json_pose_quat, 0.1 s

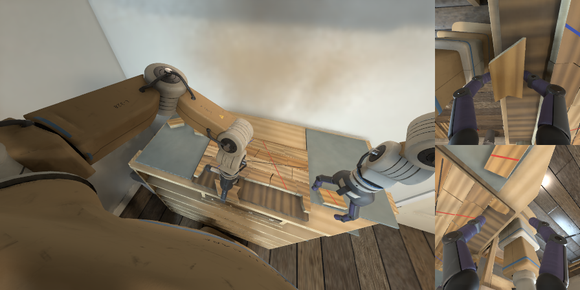R 376 -217 127, 0 1 -100, -71 -71 0, 79, tips 0 -48 146, 0 47 147. L 307 98 36, -1 0 -100, 99 11 -1, 51, tips 0 33 146, 0 -34 146. Base. Camera 86 32 605, 57 27 -78, 43 -90 0
{"right": {"position": [0.376, -0.217, 0.127], "rotation": [0.004, -0.924, 0.382, 0.003], "gripper": 0.079, "thumb": [0.000, -0.048, 0.146], "index": [0.000, 0.047, 0.147]}, "left": {"position": [0.307, 0.098, 0.036], "rotation": [0.004, -0.666, -0.746, 0.003], "gripper": 0.051, "thumb": [0.000, 0.033, 0.146], "index": [0.000, -0.034, 0.146]}, "base": [0.000, 0.000, 0.000]}

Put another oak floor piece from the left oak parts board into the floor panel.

{"right": {"rotation": [0.003, -0.924, 0.382, 0.003]}, "left": {"position": [0.307, 0.098, 0.035], "rotation": [0.003, -0.666, -0.746, 0.003], "gripper": 0.036, "thumb": [0.000, 0.016, 0.141], "index": [0.000, -0.007, 0.139]}}
